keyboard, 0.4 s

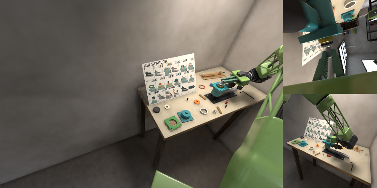R 545 524 648, -98 20 -6, 6 0 -100, 13. Base. Head 23 45. Camera 692, 0 71 71, 100 0 0

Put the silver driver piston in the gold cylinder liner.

> f4 x12
